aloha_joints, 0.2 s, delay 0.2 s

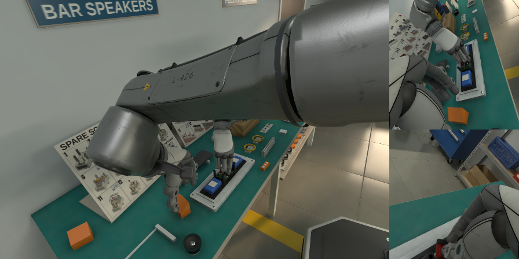R joints 73 9 -74 69 101 -56 -50, 576 204 57, -1 3 -100, -38 92 3, 0, tips 17 41 135, 17 60 135, 7 47 80, -11 43 71. L joints 84 89 -96 88 144 -63 -81, 566 486 218, 0 0 -100, -21 98 0, 66, tips 12 -10 134, 26 -92 135, 7 -92 135, -11 -44 71. Torso joints 704. Base. Camera 347 744 565, 48 -73 -49, -86 -49 -11
[1.461, 1.562, -1.670, 1.543, 2.509, -1.096, -1.407, 0.64, 0.012, -0.010, 0.134, 0.026, -0.092, 0.135, 0.007, -0.092, 0.135, -0.011, -0.044, 0.071, 1.275, 0.153, -1.289, 1.199, 1.765, -0.971, -0.874, 0.00, 0.017, 0.041, 0.135, 0.017, 0.060, 0.135, 0.007, 0.047, 0.080, -0.011, 0.043, 0.071, 0.704, 0.000, 0.000, 0.000]

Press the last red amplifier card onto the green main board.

[1.459, 1.561, -1.670, 1.542, 2.510, -1.095, -1.408, 0.64, 0.012, -0.010, 0.134, 0.026, -0.092, 0.135, 0.007, -0.092, 0.135, -0.011, -0.044, 0.071, 1.278, 0.225, -1.387, 1.353, 1.614, -0.783, -0.523, 0.00, 0.017, 0.039, 0.135, 0.017, 0.060, 0.135, 0.007, 0.047, 0.081, -0.011, 0.044, 0.072, 0.705, 0.000, 0.000, 0.000]
